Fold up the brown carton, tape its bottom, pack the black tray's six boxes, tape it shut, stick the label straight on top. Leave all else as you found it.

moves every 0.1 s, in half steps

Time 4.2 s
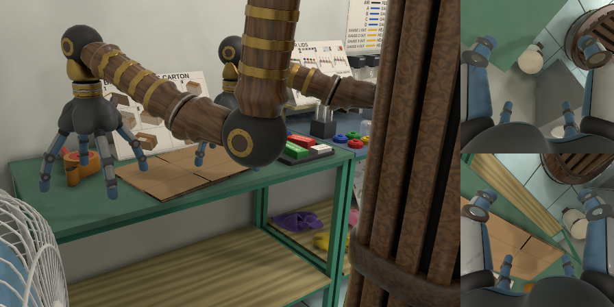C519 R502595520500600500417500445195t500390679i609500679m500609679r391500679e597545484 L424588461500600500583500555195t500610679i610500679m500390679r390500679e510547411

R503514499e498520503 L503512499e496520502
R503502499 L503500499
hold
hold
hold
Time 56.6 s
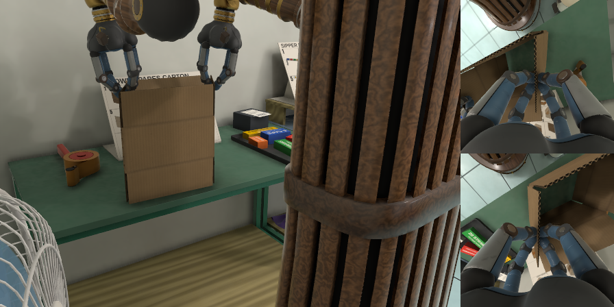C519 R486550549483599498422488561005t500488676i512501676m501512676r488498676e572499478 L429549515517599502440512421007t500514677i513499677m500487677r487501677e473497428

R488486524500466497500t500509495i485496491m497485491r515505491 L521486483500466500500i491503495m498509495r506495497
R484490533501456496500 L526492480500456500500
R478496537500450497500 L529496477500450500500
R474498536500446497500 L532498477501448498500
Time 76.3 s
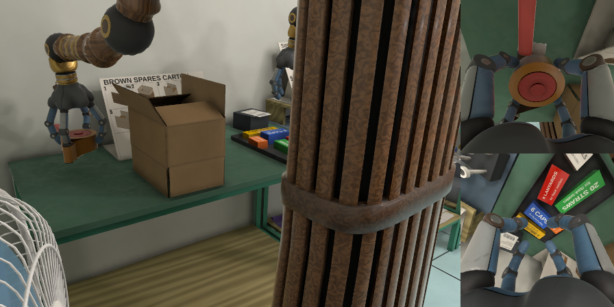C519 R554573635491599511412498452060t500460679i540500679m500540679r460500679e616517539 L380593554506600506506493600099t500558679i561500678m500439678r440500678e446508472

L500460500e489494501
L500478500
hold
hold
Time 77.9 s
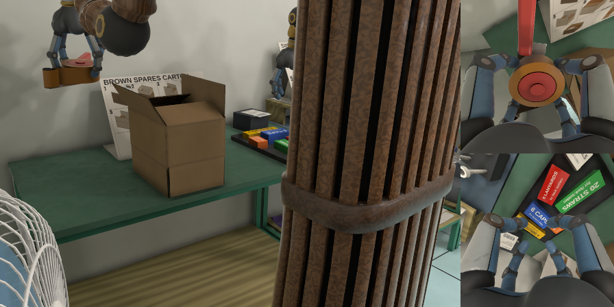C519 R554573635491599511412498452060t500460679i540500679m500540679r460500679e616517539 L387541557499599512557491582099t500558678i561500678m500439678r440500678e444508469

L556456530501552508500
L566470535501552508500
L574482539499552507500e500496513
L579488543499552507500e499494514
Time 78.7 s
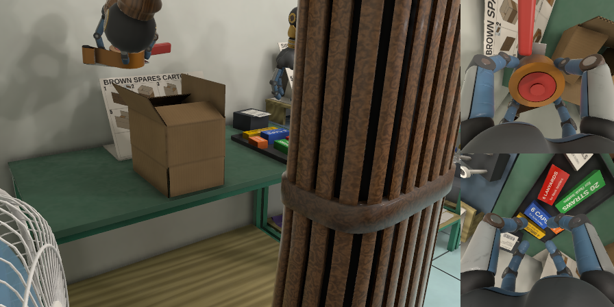C519 R554573635491599511412498452060t500460679i540500679m500540679r460500679e616517539 L420531576496599514600503509099t500558678i561500678m500439678r440500678e446507475

L596496544499550504500
L604498543499546504500e506488533
L611500543497546503500e506484538
L613500542497546503500i469498491m501531491r530498492e509482546
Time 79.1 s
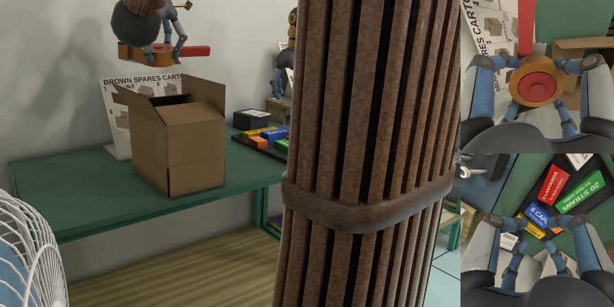C519 R554573635491599511412498452060t500460679i540500679m500540679r460500679e616517539 L444531587497599512595506471099t500558678i561500678m500439678r440500678e448504483

L614504540497546503500e514480547
L611506541496546502500e514476550
L605516533496548502500
L599530523495550503500
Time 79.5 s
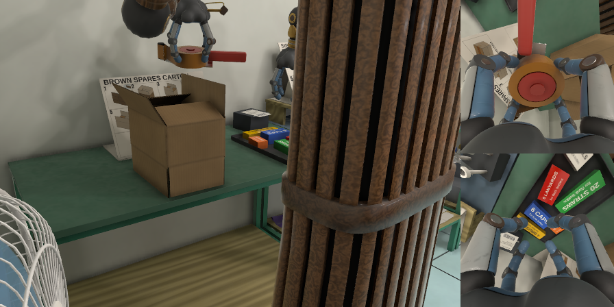C519 R554573635491599511412498452060t500460679i540500679m500540679r460500679e616517539 L469535597498600509578507438099t500558678i561500678m500439678r440500678e452500493

L592544513492550501500
L586554505490550502500
L581562501490550502500
L576568502492550501500
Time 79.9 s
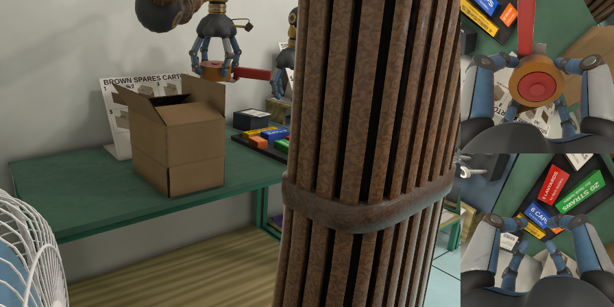C519 R554573635491599511412498452060t500460679i540500679m500540679r460500679e616517539 L489547599497600501548503412099t500558678i561500678m500439678r440500678e458497501

L558580498492546501500e521490522
L539594493494542501500e517494514
L520606491496538499500e518500507
L510614488496536499500e521504506
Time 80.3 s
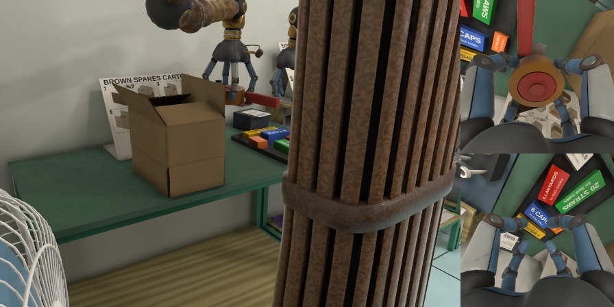C519 R554573635491599511412498452060t500460679i540500679m500540679r460500679e616517539 L499569599495600496516497401099t500558678i561500678m500439678r440500678e463496504

L506614487496532499500e527502509
L503610490497526500500i468497491m501531491r529498492e531498512
L502604491500518500500e533496516
L501596493500510500500e537496517
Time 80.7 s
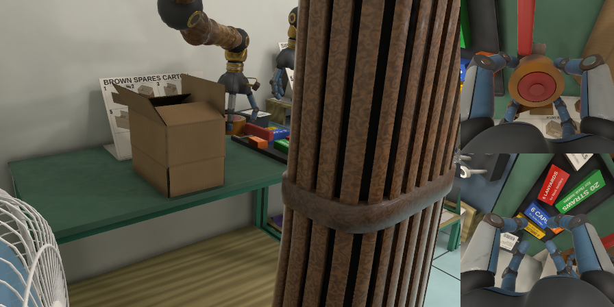C519 R554573635491599511412498452060t500460679i540500679m500540679r460500679e616517539 L500595597493600493495493400099t500557678i561500678m500439678r440500678e470496507

L498580496e541492520
L498566496e539490521
L498546496e532488518
L498528496e527490514
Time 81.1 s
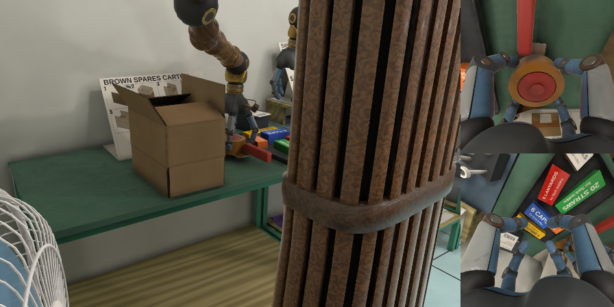C519 R554573635491599511412498452060t500460679i540500679m500540679r460500679e616517539 L500611596493599492493492401099t500557678i561500678m500439678r440500678e478494511

L497514497e520492511
L500506497e512494510
L498502496501500498500e507494508
hold
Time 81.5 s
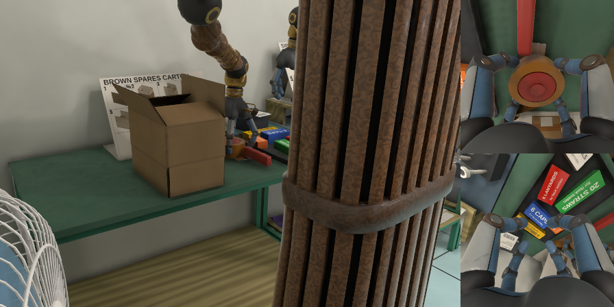C519 R554573635491599511412498452060t500460679i540500679m500540679r460500679e616517539 L500614597494600494494494400099t500557678i561500678m500439678r440500678e480494512

L499500494
hold
L500496497500500500500
hold
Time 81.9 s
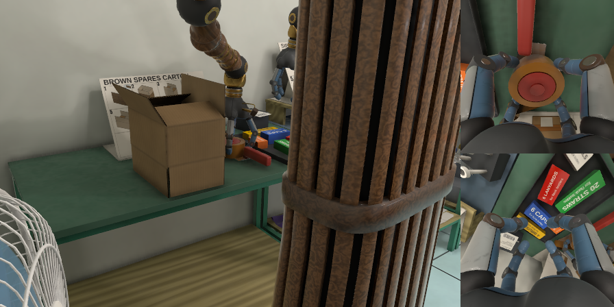C519 R554573635491599511412498452060t500460679i540500679m500540679r460500679e616517539 L500614597494600494493494400099t500557678i561500678m500439678r440500678e479494511

hold
hold
L500494497500500500500t500482495i468496490m502531491r529497492
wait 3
Lt500483496i469496491m502530492r527497493
L499498494t500492498i485498497m501515497r513499497
Lt500501500i500500501m500500501r500500501
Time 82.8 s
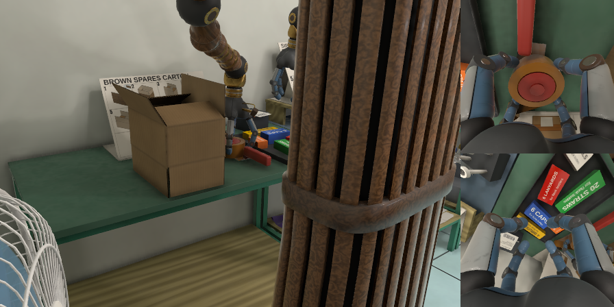C519 R554573635491599511412498452060t500460679i540500679m500540679r460500679e616517539 L500614597494600495493494400100t500558678i562500678m500438678r440499678e479494511

Li501500500m500499500r499500500
Lt500502500i501500500m500499500r499500500
Lt500502500i502500500m500499500r499500500
Lt500503500i503500500m500498500r497500500
Lt500510500i509500500m500491500r490500500
Lt500515501i514500500m500484500r486500500
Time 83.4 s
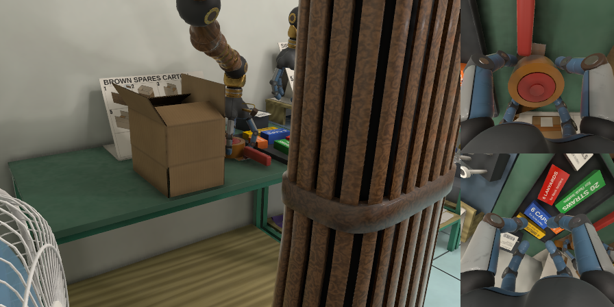C519 R554573635491599511412498452060t500460679i540500679m500540679r460500679e616517539 L500614597494600494493494400110t500563678i566500679m500434679r435499679e479494511

L500496497t500514500i511500500m500488500
Lt500508500i506500500m500495500
hold
Lt500501500
hold
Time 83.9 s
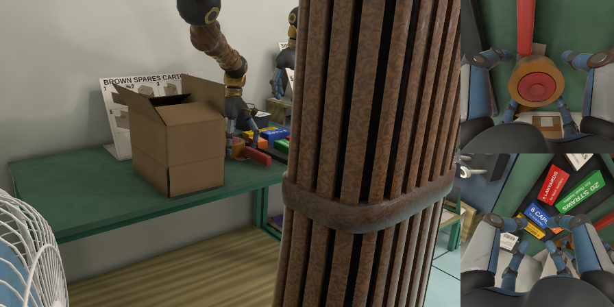C519 R554573635491599511412498452060t500460679i540500679m500540679r460500679e616517539 L500614597494600494493494400134t500576679i577500679m500423679r424499679e479494511

L501494496499500502500
L501476496
L499448494
L497422495501492498500
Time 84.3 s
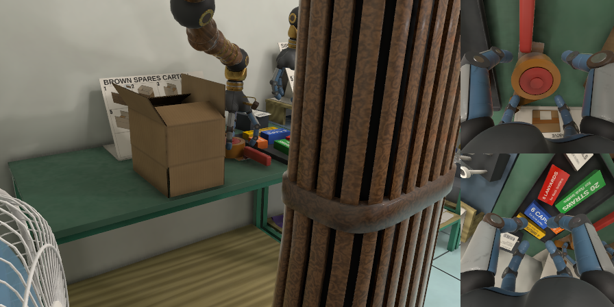C519 R555574635491599511412497452060t500460679i540500679m500540679r460500679e616517539 L500606597494600494494494400134t500577679i577500679m500423679r424499679e476495509

L495402496504478498500
L495388496507460498500
L494382495508444496500e464512471
L493380497508436496500
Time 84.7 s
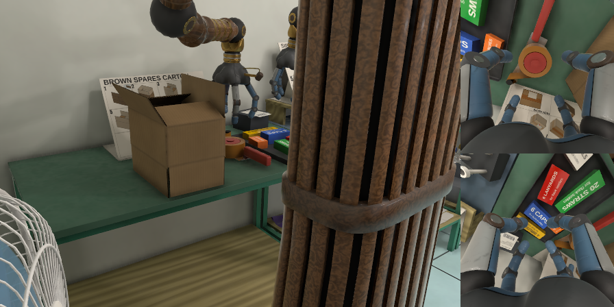C519 R554573635491599511412498452060t500460679i540500679m500540679r460500679e616517539 L499581597498600500528500404134t500577679i577500679m500423679r424499679e465500500

L493382497509434495500
L494400498508442496500
L495430496504458498500
L497460497503478500500
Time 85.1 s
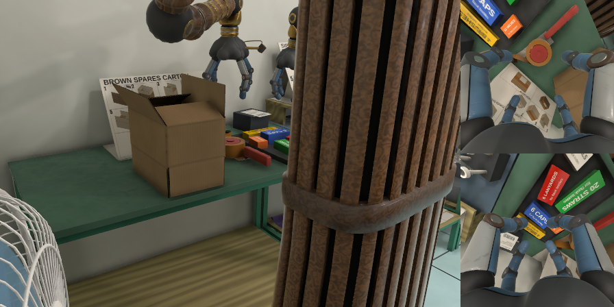C519 R554573635491599511412498452060t500460679i540500679m500540679r460500679e616517539 L498562597500600505562504421134t500577679i577500679m500423679r424499679e464503495

L500484497500492500500
hold
hold
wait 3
L499498494
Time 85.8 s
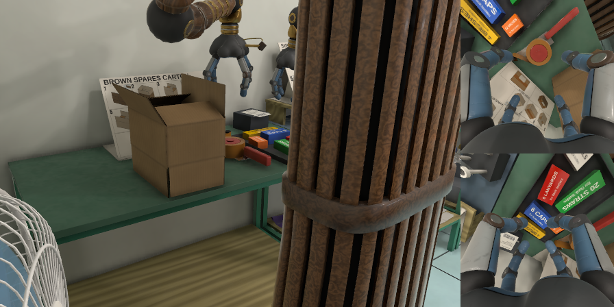C519 R554573635491599511412498452060t500460679i540500679m500540679r460500679e616517539 L498561597499600505563504422134t500577679i577500679m500423679r424499679e464503496

hold
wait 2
R500494497 L500494497
R500482497e499484507 L498482496e495480503
R501466496e501466506 L499466494e495464503
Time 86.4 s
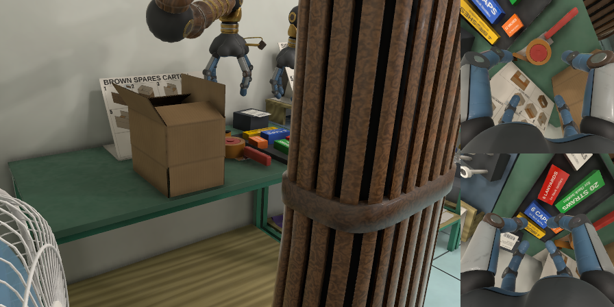C519 R554572635491599511412498452060t500460679i540500679m500540679r460500679e616516539 L498559597499600505563504422134t500577679i577500679m500423679r424499679e464502495

R501452496e501456506 L500452497e499454504
R501444496e501456508 L501446496e499454507
R500452497e501458508 L500452497e498456506
R500462497e499460507 L500460497e499458504
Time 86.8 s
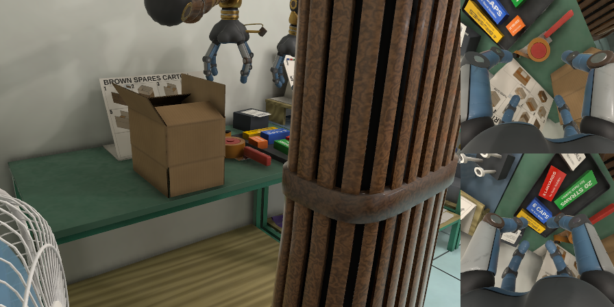C519 R555561635491599511412498452060t500460679i540500679m500540679r460500679e616506540 L498549597499600505563504423134t500577679i577500679m500423679r424499679e463492496

R500462497e499460507 L500462497e499458504
R500458497e499460507 L500460497e499458504
R498458496e501460506 L500460497e501458506
R499462494e499460504 L500460497e502458504
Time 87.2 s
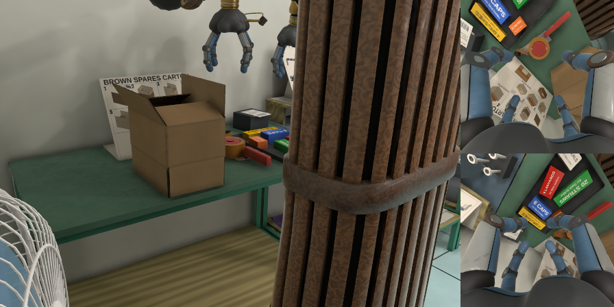C519 R554552635491599511412498452060t500460679i540500679m500540679r460500679e616498540 L498540597499600505563504422134t500577679i577500679m500423679r424499679e463484496

R501470496e497460503 L500468497e500458503
R500482497e497472503 L501484496e500470503
hold
hold
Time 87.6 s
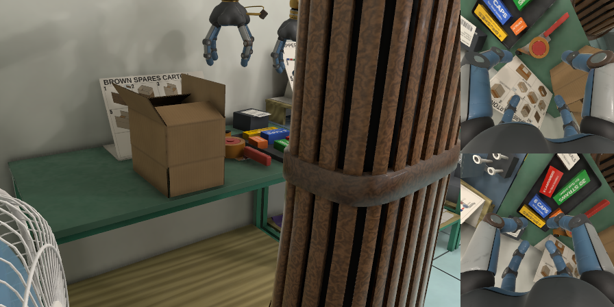C519 R554549635491599511412498452060t500460679i540500679m500540679r460500679e616492539 L498536597499600505563504422134t500577679i577500679m500423679r424499679e463478495

R501498496
hold
L498496496
B495504500
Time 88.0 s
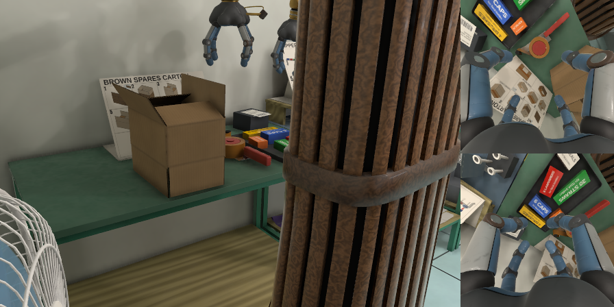C519 R554549635491599511412498452060t500460679i540500679m500540679r460500679e616492539 L498536597499600505563504422134t500577679i577500679m500423679r424499679e463478495

B485513501
B474523502
B468528502
B469527502
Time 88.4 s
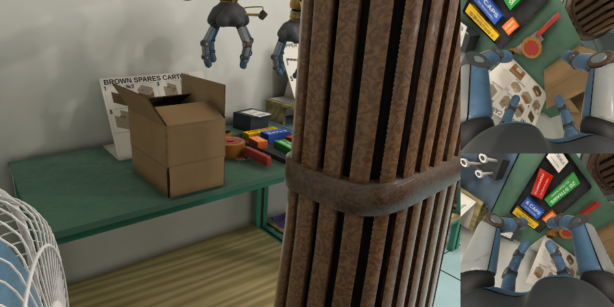C519 R553549622491599511413497452060t500460679i540500679m500540679r460500679e615493525 L497536584499600504563504423134t500577679i577500679m500423679r424499679e463479481

B478520502
L501504508 B490509501
hold
hold
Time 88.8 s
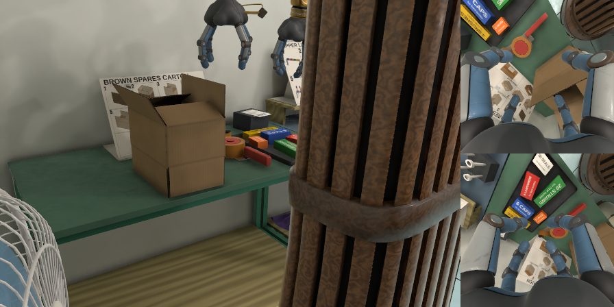C519 R552548611491599512413498451060t500460679i540500679m500540679r460500679e615492519 L495535573499600505564505423134t500577679i577500679m500423679r424499679e462478474

hold
hold
hold
hold
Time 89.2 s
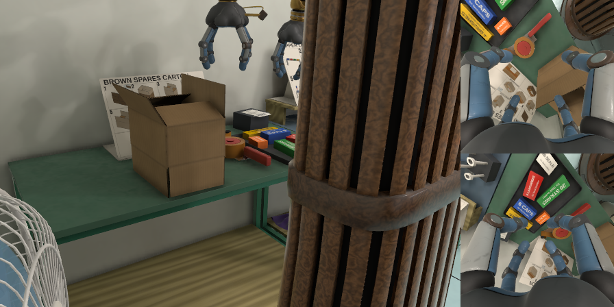C519 R552549615491599511413497451060t500460679i540500679m500540679r460500679e615492518 L496536577499600504564504423134t500577679i577500679m500423679r424499679e462479474

hold
hold
hold
R500502503
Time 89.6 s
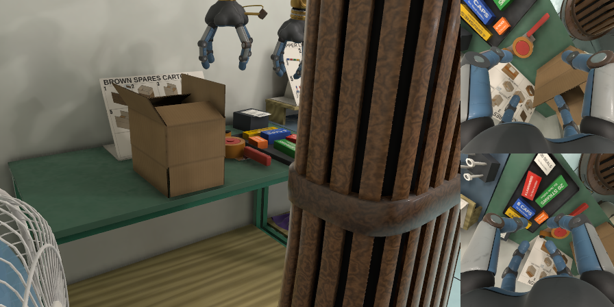C519 R552549614491599511413498451060t500460679i540500679m500540679r460500679e615492519 L496536575499600505564504423134t500577679i577500679m500423679r424499679e462478474

Le510504498
Le519508495
Le521508496
R499494492t500498500i502500500m500502499r497500500 L499496492t500502500i502500500m500498500r497501500e520506498
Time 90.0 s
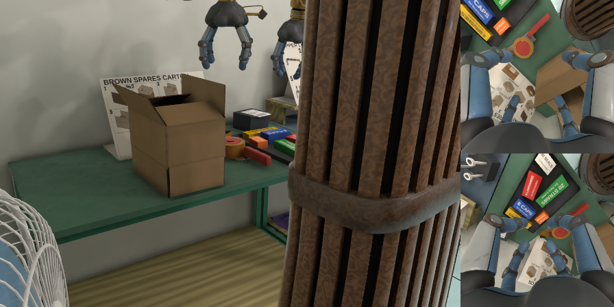C519 R552549614491599511413498451060t500460679i540500679m500540679r460500679e615492518 L496536575500600504564504423134t500577679i577500679m500423679r424499679e466480473

R497484495t500492500i508500500m500508499r492500500 L495490488502494501500t500508500i508500500m500493500r492501500
R494470498t500487500i513500500m500513500r486500500 L486484479502488504500t500513500i513500500m500487500r487500500
R484450495500498497500t500483500i517500500m500517500r483500500 L469480456503474505500t500515500i517500500m500483500r483500500
R470434486499498494500t500482500i519500500m500519500r481500500 L454478434505460507500t500515500i518500500m500482500r482500500
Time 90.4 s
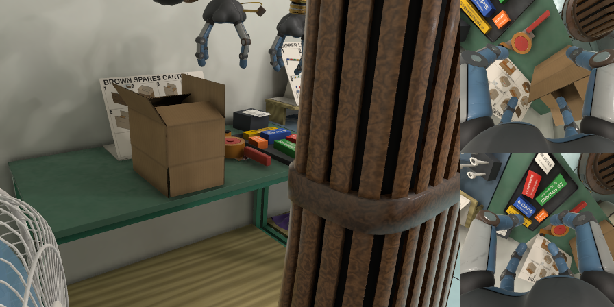C519 R550542613492599511413498451084t500448679i551500679m500551679r449500679e615491521 L492533570497600506572506431157t500589679i588500679m500412679r412500679e467484467

R449434477500496490500t500482500i519500500m500519500r481500500 L440484412507448511500t500515501i516500500m500484500r483500500
R429448470500494487500t500482500i519500500m500519500r481500500 L432492400507442514500t500511500
R411470466500494484500t500482500i519500500m500519500r481500500e486468590 L433498402508442512500
R406490467498492483500t500482500i519500500m500519500r481500500e494448614 L438500408508446512500t500503500r499500500
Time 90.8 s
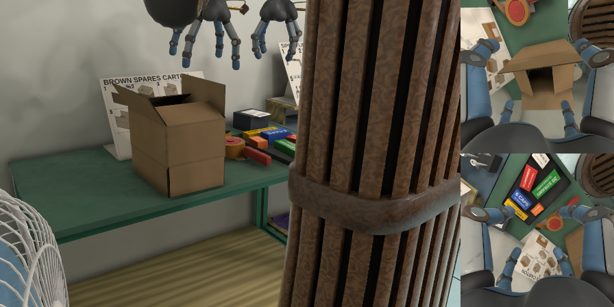C519 R536531608501599511415507448129t500425679i573500679m500574679r426500679e612487534 L478531551487599510593516466188t500604679i604500679m500396679r395500679e474494446

R407498468498492483500t500482500i519500500m500519500r481500500e482436623 L442502416508448512500t500501500
R409500469497492485500t500482500i519500500m500519500r481500500e464432620 L442502419511448512500
R409500467497492485500t500483500i519500500m500519500r481500500e445430615 L443502418512450510500
R410498465499492486500t500488500i514500499e426430603 L445500416512452510500
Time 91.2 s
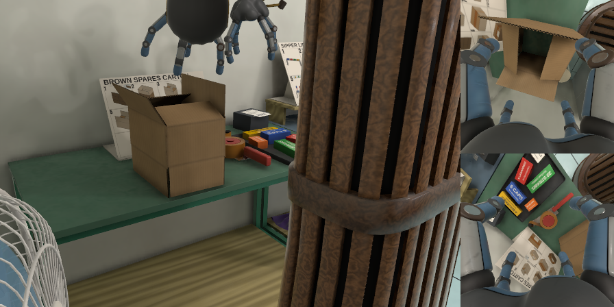C519 R516531601515598510420518443175t500402679i597500679m500597679r403500679e604473561 L465531533477597511597523506189t500605679i605500679m500396679r395500679e487499427

R410498465497494487500t500493500m500508500e413436584 L443500415515452510500
R410498465496494486500t500496500i503500500e398444564 L445502416515454510500
R410498465496492486500m500501500r499500500e387448550 L445504419516456508500
R410498468496492486500t500500499e380448536 L447508423518456510500
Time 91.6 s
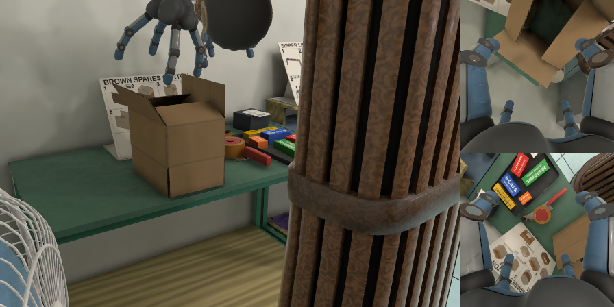C519 R498531595525596509425525439191t500395679i605500679m500605679r396500679e581460576 L453531517468594513589525538189t500605679i604500679m500396679r395500679e504500412

R410502468496494486500t500501500e373444526 L455522432515462510500
R409502467496494486500e368444513 L463532444512468507500
R410508468496492486500e371462490 L472536459509476505500e530494470
R419518470497494487500e380480469 L483536473506486505500e509498476
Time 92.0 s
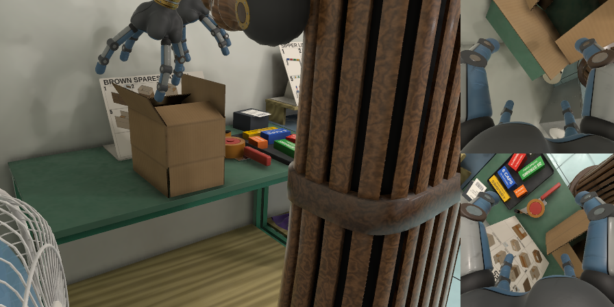C519 R476532587538592508433533434190t500395679i605500679m500605679r395500679e552449578 L443537503460591513573522565189t500605679i604500679m500396679r395500679e515497402

R438522475499496492500 L494526485503494503500e497498485
R461522484500496497500
R485516490500498500500 L503500497
R500506497
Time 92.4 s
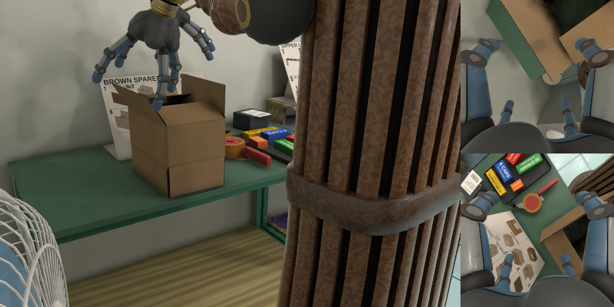C519 R465537583543590508436536432190t500395679i605500679m500605679r395500679e537447572 L441541501459590513571522567189t500605679i604500679m500396679r395500679e516497400

hold
hold
hold
hold
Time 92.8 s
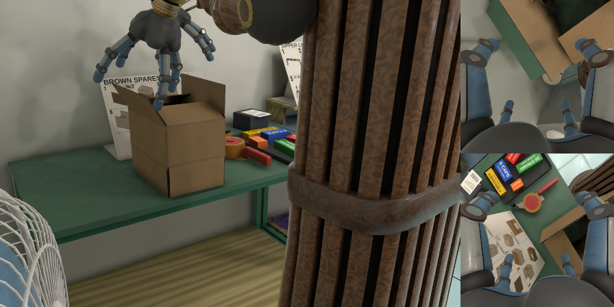C519 R466537584542591508436535432190t500395679i605500679m500605679r395500679e537448572 L442541502459590513571522567189t500605679i604500679m500396679r395500679e516497400

R501506496 L500506497
R502516494 L500516497
R502528494500498500500 L501530496
R502538494 L501540496502498501500
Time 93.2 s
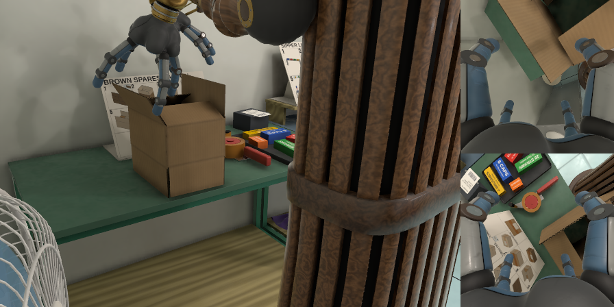C519 R466541583542590508436535432190t500395679i605500679m500605679r395500679e537449571 L441545501459590513570522567189t500605679i604500679m500396679r395500679e516496399

R503544490498496499500 L503546500506496502500
R501548486494492498500 L502548504509494502500e499500492
R501548486491492498500 L499548507510494500500e494502492
R501546486490496500500 L500546510512496502500
